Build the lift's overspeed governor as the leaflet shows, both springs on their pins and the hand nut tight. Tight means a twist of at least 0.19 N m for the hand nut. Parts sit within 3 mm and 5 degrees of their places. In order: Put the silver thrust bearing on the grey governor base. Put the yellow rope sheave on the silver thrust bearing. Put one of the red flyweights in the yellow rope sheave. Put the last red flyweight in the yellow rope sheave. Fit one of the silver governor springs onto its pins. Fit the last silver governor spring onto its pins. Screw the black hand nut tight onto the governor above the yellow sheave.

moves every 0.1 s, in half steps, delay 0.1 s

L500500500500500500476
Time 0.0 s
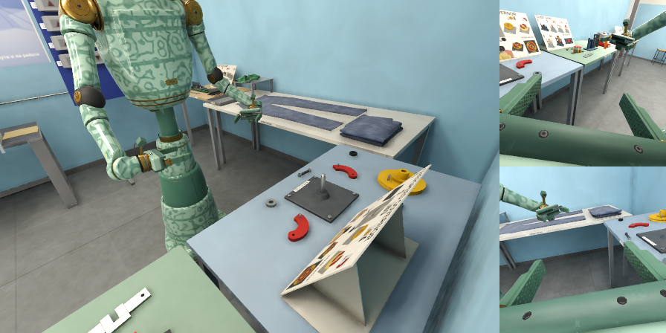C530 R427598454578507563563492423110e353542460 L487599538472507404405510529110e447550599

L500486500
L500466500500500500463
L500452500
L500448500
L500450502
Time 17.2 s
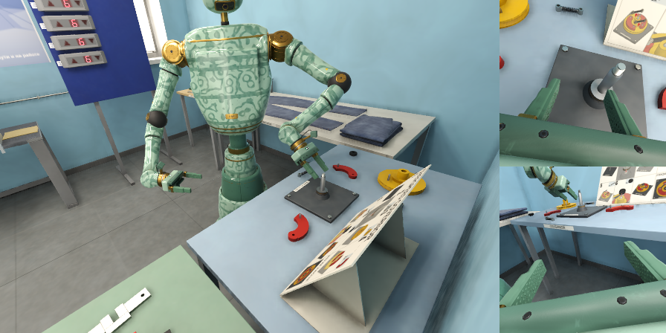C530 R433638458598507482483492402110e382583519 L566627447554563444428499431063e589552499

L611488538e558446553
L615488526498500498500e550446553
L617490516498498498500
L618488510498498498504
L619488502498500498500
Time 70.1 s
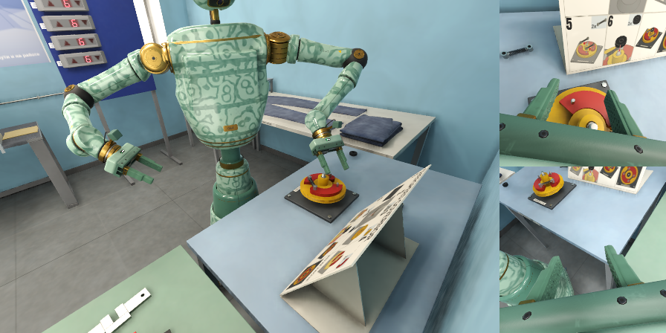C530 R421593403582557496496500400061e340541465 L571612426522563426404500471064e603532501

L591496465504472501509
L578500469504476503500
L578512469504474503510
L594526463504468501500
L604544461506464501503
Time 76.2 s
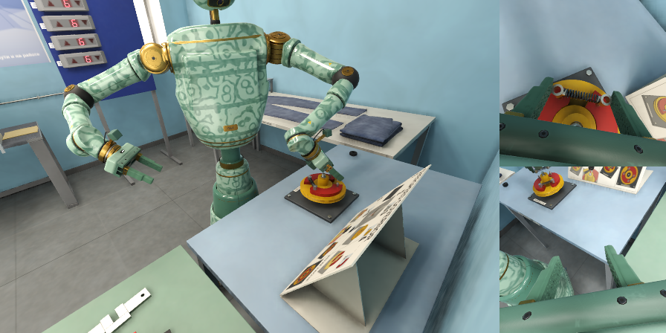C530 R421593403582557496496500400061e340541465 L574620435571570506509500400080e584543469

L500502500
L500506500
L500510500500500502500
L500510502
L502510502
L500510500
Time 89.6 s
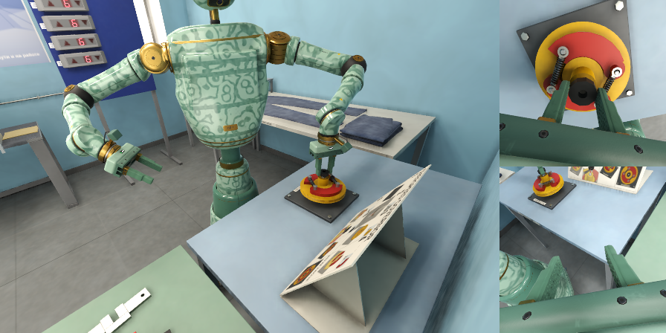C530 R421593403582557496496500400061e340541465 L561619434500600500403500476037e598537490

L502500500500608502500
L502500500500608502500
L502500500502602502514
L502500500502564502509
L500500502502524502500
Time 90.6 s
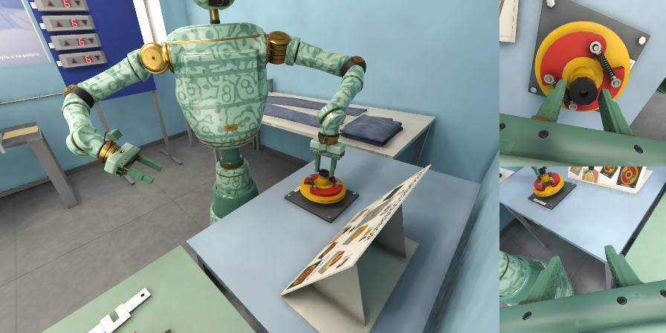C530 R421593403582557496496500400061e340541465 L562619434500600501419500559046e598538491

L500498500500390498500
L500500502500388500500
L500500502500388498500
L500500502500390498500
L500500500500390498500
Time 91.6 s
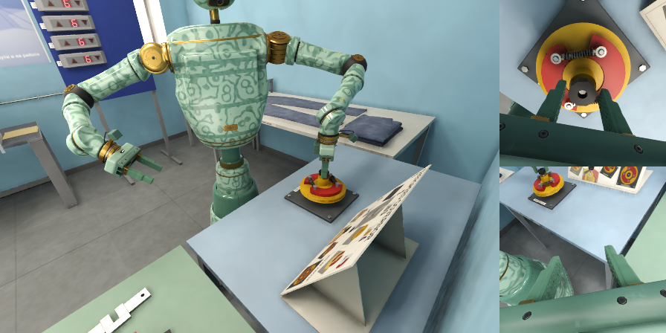C530 R421593403582557496496500400061e340541465 L561619434500600500472500404046e598537490

L502500502500390498500
L500500500500390498500
L500500500500390498500
L500498500500388498500
L500498500500388500500
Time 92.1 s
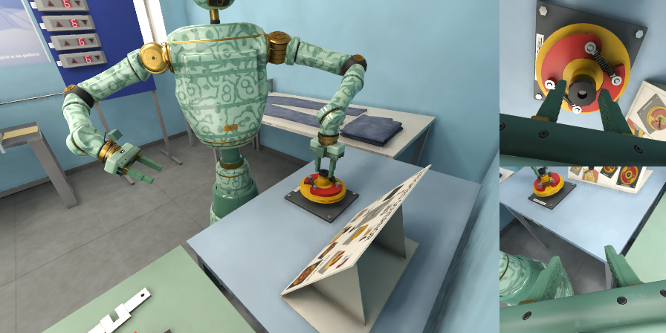C530 R421593403582557496496500400061e340541465 L562619434500600500573500432046e598537490

L500500500500388500500e501494496
L500500502502390500500
L500498500500390498500
L500498500500390498500
L500500502500390498500
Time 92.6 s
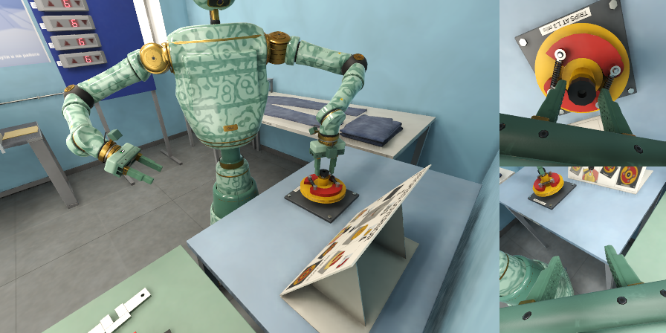C530 R421593403582557496496500400061e340541465 L562619434500600500597500526046e598536490

L500500502500388500500
L500500500500388500500
L500498500500390498500
L500498500500390498500
L500500500500396498500e501494496
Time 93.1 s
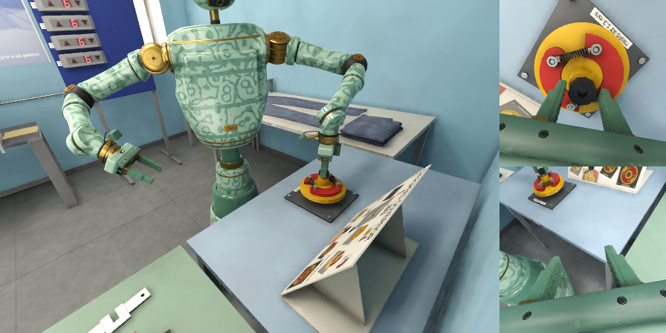C530 R421593403582557496496500400061e340541465 L562619434500600500539500592046e598536490

L500500502500432500500
hold
hold
L500500500500500500460
L500500500500500500460
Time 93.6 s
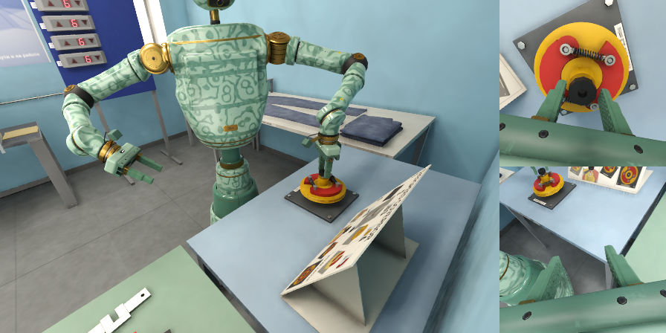C530 R421593403582557496496500400061e340541465 L561619434500600500490500599046e598535489

L500500502500500500490
L500500502500500500490
L500500502500500500490
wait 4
L500500500500546500500
L500500502500590500500
L500500502500610502500
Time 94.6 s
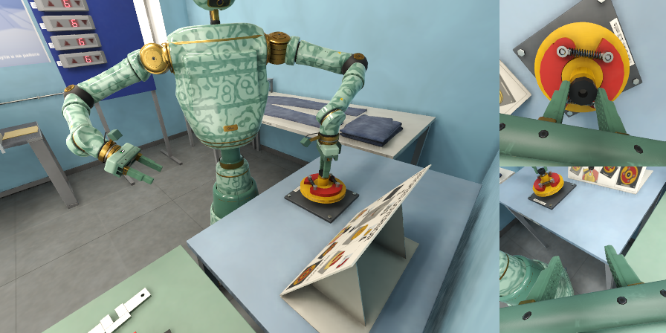C530 R421593403582557496496500400061e340541465 L562619434500600500511500599036e598536489

L500500502500610502500
L500500502500610502500
L500500502500612502500
L500500502500612502500
L500500502499612504500e500496500
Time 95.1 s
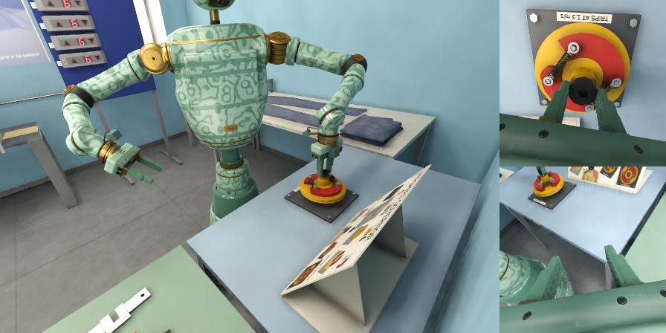C530 R421593403582557496496500400061e340541465 L561619433501600500590499544036e598537489

L502500502501612504500
L502500502501610504500
L502500502500610502500
L502500502499610504500
L502500502501612504500
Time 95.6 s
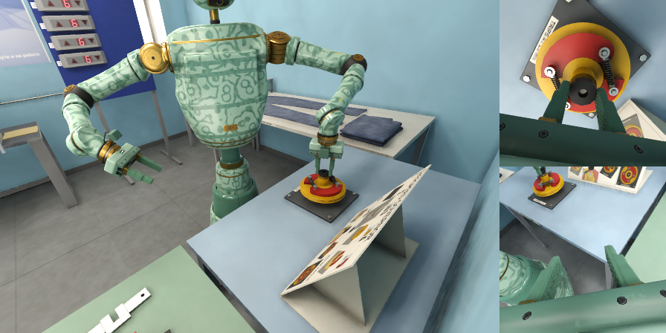C530 R421593403582557496496500400061e340541465 L561619433501600500590499456036e598536489

L502500502502612502500
L504500503502610502500
L504500503502610502500
L504500503502612502500e500496498
L504500503502612502500
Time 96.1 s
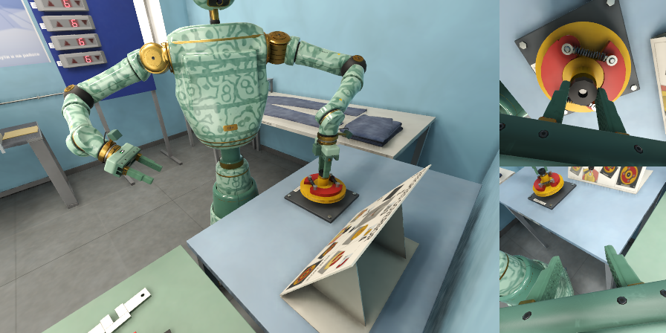C530 R421593403582557496496500400061e340541465 L561619434500600499500499400036e598537490

L504500501502610502500
L504500501502610500500
L504500501500610500500
L502500500500612500500
L502500500500612500500
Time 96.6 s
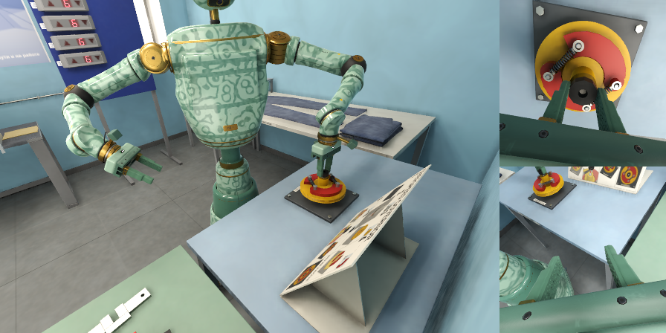C530 R421593403582557496496500400061e340541465 L561619434500600500416500446036e598537490

L502500500500612502500
L502500500500610502500
L502500500500610502500e500496498
L502500500500612502500
L500500500500604502514
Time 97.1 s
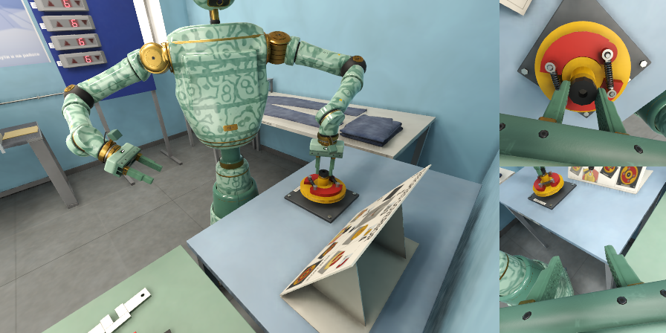C530 R421593403582557496496500400061e340541465 L561619434501600500410501543036e598538490

L500500500502566502510
L500500500502526502500
hold
L500498502500492502500
L500500502500454500500
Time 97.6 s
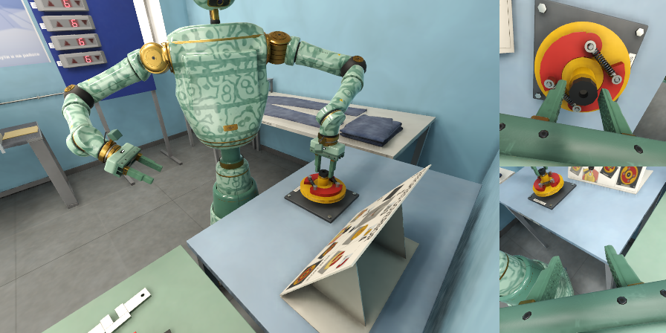C530 R421593403582557496496500400061e340541465 L562620434500600500434500575046e598538490

L500500500500414498500
L500500500500392498500
L500498500500388498500
L500498502500388498500
L500498500500390498500
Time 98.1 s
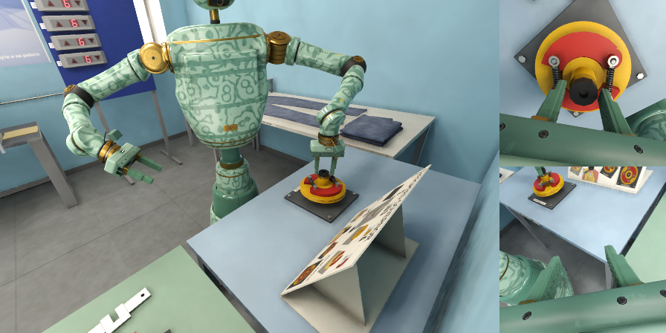C530 R421593403582557496496500400061e340541465 L562620434500600501400500503046e598538490

L500500500500390498500e501494496
L500500500500390498500
L500500500500388498500
L500498500500388498500
L500500502500390498500
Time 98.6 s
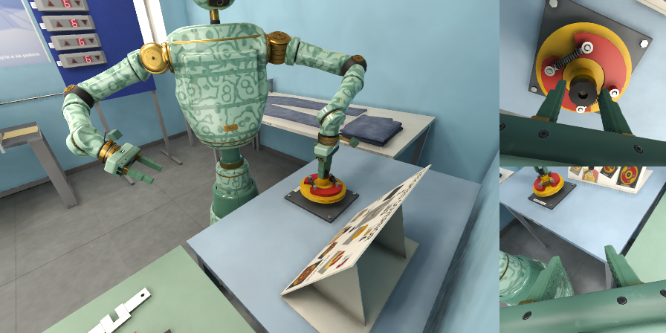C530 R421593403582557496496500400061e340541465 L562620434500600501445501417046e598537490

L500500502500390498500
L500500500500390498500
L500498500500388498500
L500498500500388500500
L500498500500390500500e500494498
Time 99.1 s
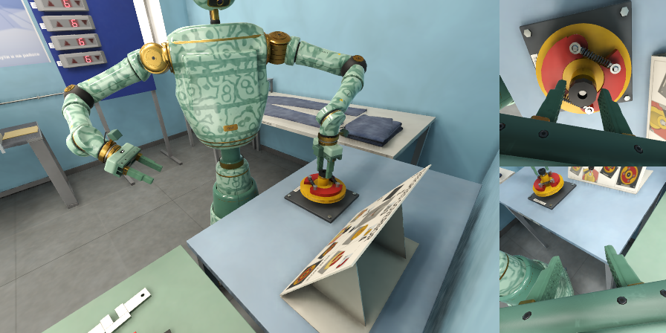C530 R421593403582557496496500400061e340541465 L562620434500600501541501409046e598537490

L500500500500390498500
L500500502500388498500
L500500502500388498500
L500498500500390498500
L500500500500390498500
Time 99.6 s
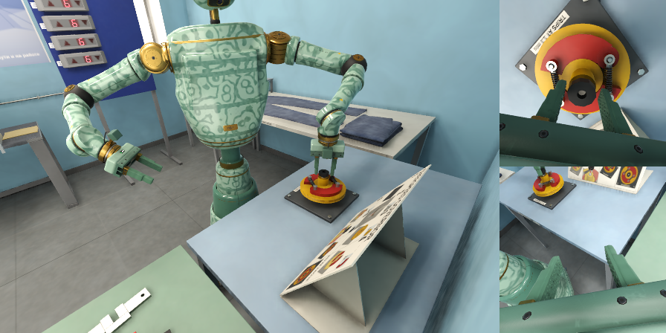C530 R421593403582557496496500400061e340541465 L562620434500600500599500486046e598537490

L500500500500388500500
L500500502500390500500
L500498502500390498500e501494496
L500498502500390498500
L500498500500388500500
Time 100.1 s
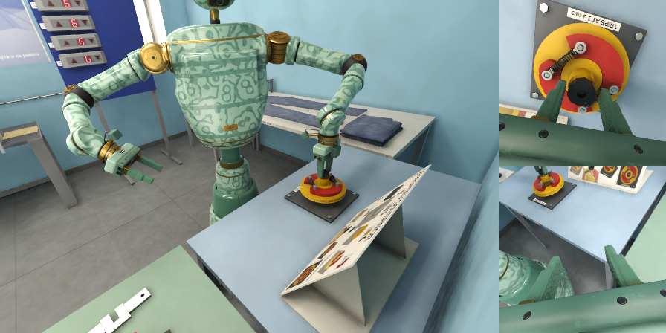C530 R421593403582557496496500400061e340541465 L562620434500600500565500576046e598536490

L500500500500388500500
L500500500500396498500
L500500500500434498500
hold
hold
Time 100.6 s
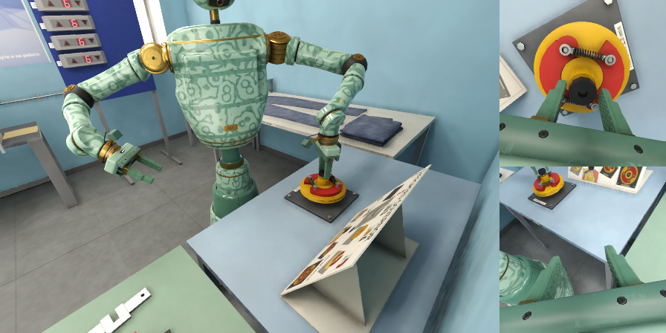C530 R421593403582557496496500400061e340541465 L562620434500600500490500599046e598536489

L500498502500500500460
L500498502500500500460
L500498500500500500490
L500498500500500500490
L500498502500500500490
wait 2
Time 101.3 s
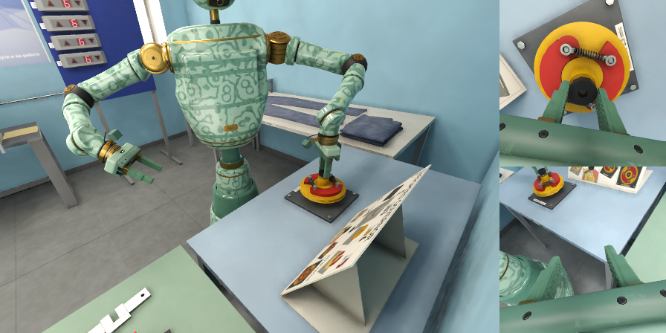C530 R421593403582557496496500400061e340541465 L562620434500600500490500599037e598536489

hold
hold
L500500502500546502500
L500500502500590502500
L500500502500610502500
L500500502500612502500e500496498
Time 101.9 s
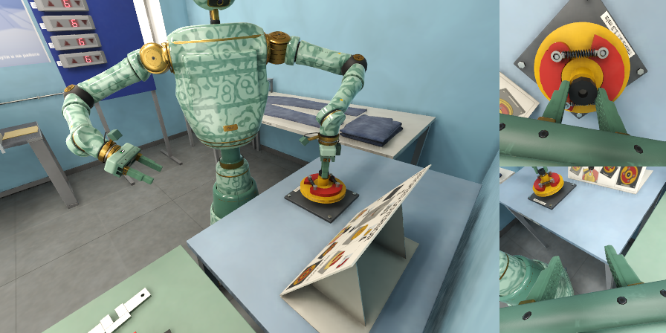C530 R421593403582557496496500400061e340541465 L562620434500600500530500595037e598536489

L500500502500612502500
L500500502500610502500
L500500502500612502500
L500500502499612504500
L501500504501612504500
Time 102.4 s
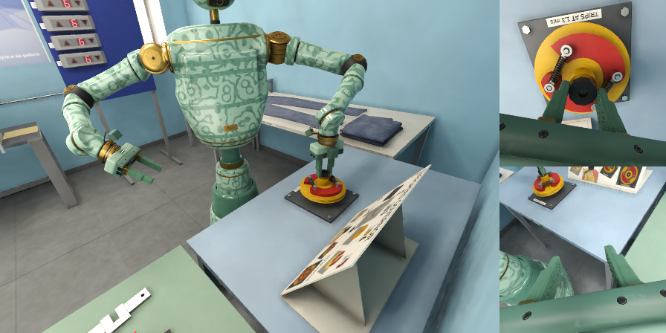C530 R421593403582557496496500400061e340541465 L561620433501600500597499525037e598536489

L501500504501610504500
L501500504500612502500
L502500502500612502500
L502500502502610502500e500496498
L504500503502610502500
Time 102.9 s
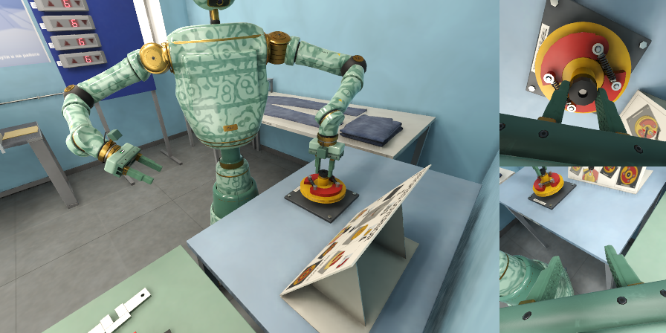C530 R421593403582557496496500400061e340541465 L561620433501600499573499431037e598537490

L504500503502612502500
L504500503502612502500
L504500503502612502500
L504500503502610500500
L504500501502610500500
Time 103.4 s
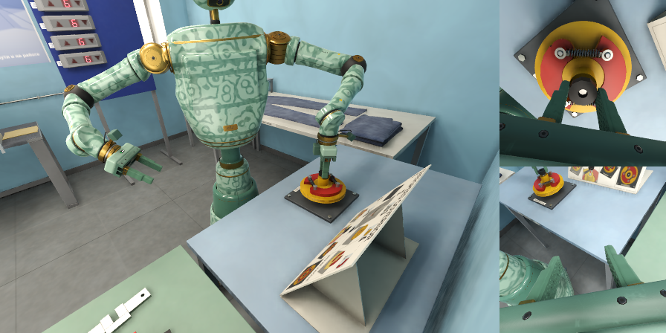C530 R421593403582557496496500400061e340541465 L561620434499600499490499401037e598537490

L504500501502612500500
L504500501500612500500
L504500501500612500500e500496498
L502500500500612500500
L502500500500610502500
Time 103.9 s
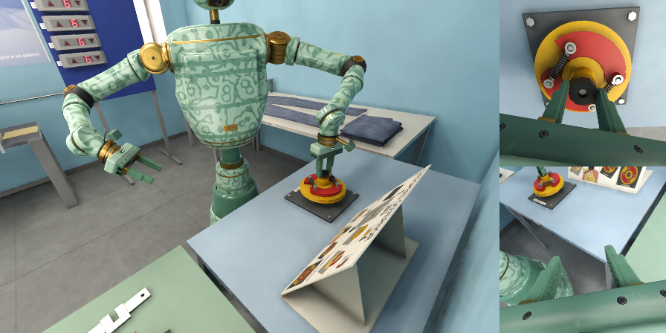C530 R421593403582557496496500400061e340541465 L561620434500600500406500465037e598538490

L502500500500610502500
L502500500500612502500
L502500500500612502500
L500500500499604504515
L500500500499566504509
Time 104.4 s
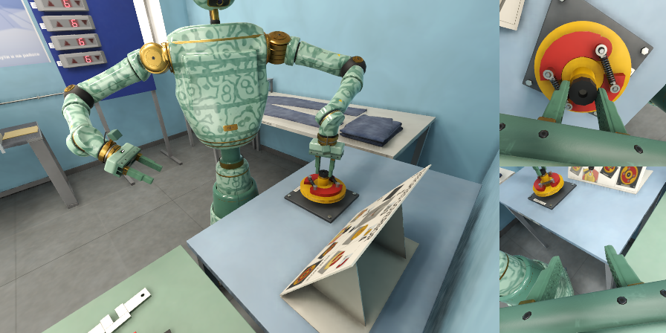C530 R421593403582557496496500400061e340541465 L561620434501600500420501560038e598538490

hold
hold
L500498500500492500500
L500498500500456498500
L500498500500414498500e501494496
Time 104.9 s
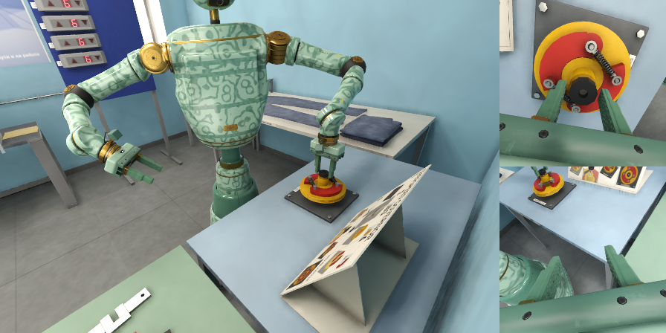C530 R421593403582557496496500400061e340541465 L562620434500600500430500571046e598538491

L500500502500392500500
L500500500500388500500
L500500502502390498500
L500500500502390498500
L500500500500388498500
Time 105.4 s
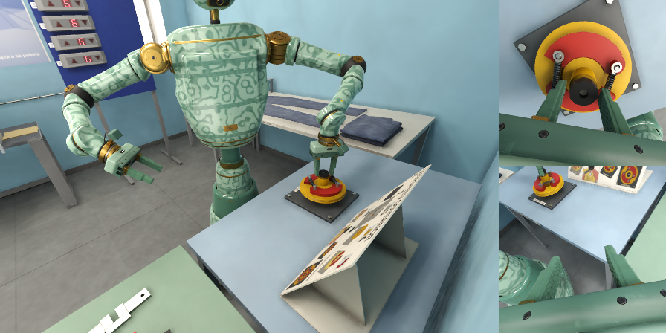C530 R421593403582557496496500400061e340541465 L562620434500600501401500483046e598538490

L500498502500390498500
L500498502500390498500
L500500500500388498500e501494496
L500500500500388498500
L500498500500390498500
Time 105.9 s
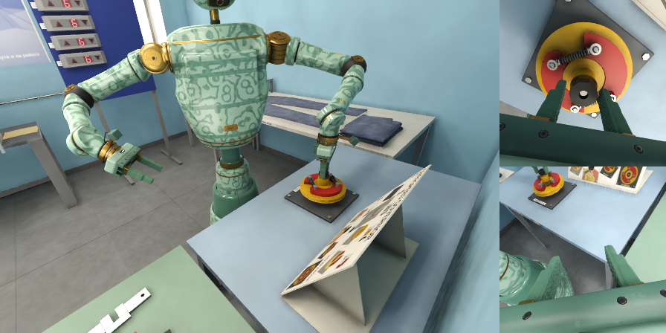C530 R421593403582557496496500400061e340541465 L562620434500600500463500407046e598538490

L500498502500390498500
L500500502500390498500
L500500500500390498500
L500500500500388500500
L500500500500388500500
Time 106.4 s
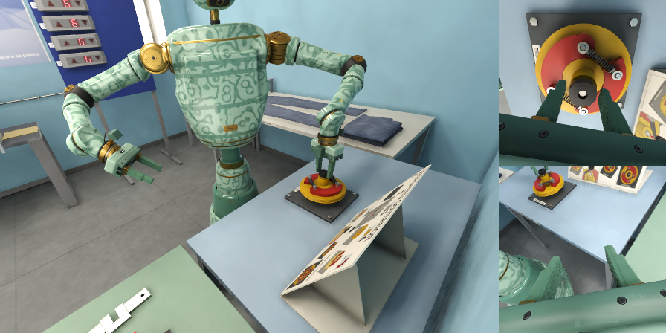C530 R421593403582557496496500400061e340541465 L562620434500600500550500413046e598537490

L500498500500390498500e501494496
L500498500500390498500
L500498500500388498500
L500500502500388500500
L500500500500388500500
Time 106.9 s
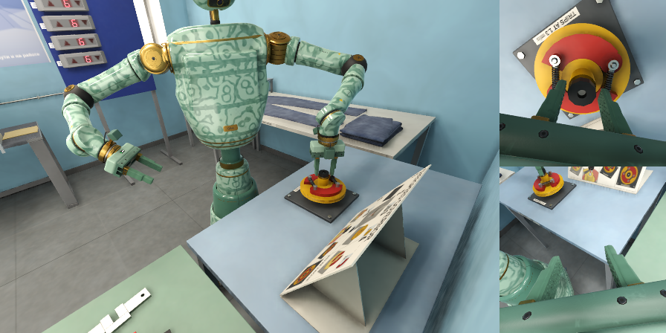C530 R421593403582557496496500400061e340541465 L562620434500600500600500506046e598537490

L500500500500390500500
L500500500500390498500
L500500502500388498500
L500498502500388498500e501492496
L500498500500388500500
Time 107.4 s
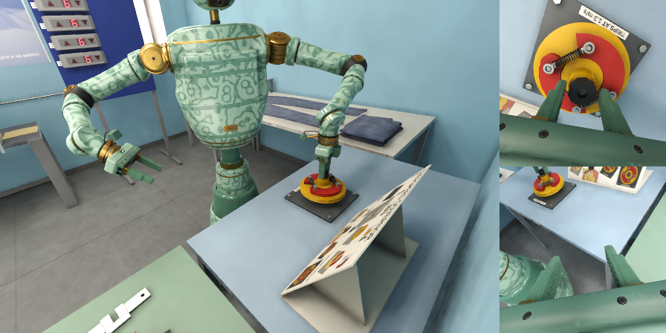C530 R421593403582557496496500400061e340541465 L562620434500600500548500588046e598537490

L500498500500398500500
L500500502500434500500
hold
L500500500500496500500
L500500500500500500460
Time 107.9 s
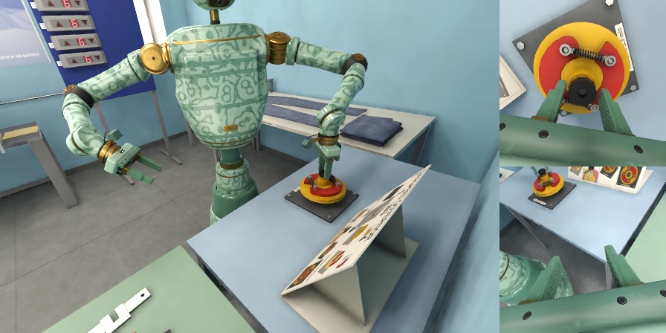C530 R421593403582557496496500400061e340541465 L561620434500600500490500599046e598536489

L500500500500500500460
L500500502500500500464
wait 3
L500500502500546500500
L500500502500590500500
L500500502500610502500
